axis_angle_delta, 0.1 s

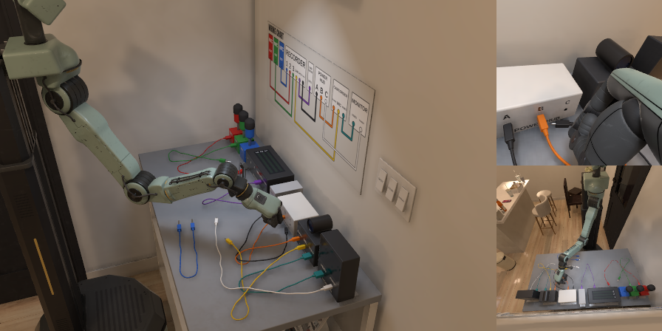R 697 -341 867, 26 22 -94, 71 -70 3, 0, tips 29 51 99, 23 56 148, 8 53 90, -13 48 80. Base. Camera 211 -1566 1894, 26 81 -52, 95 -32 -1

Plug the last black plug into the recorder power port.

position: 0.3 -0.4 -0.1; rotation: -0.73 -0.09 -0.67 2.3; thumb: -0.1 0.2 -0.2; index: 0.0 0.2 0.0; middle: 0.0 0.0 0.0; ring: 0.0 0.0 0.0
base: 0.0 0.0 0.0
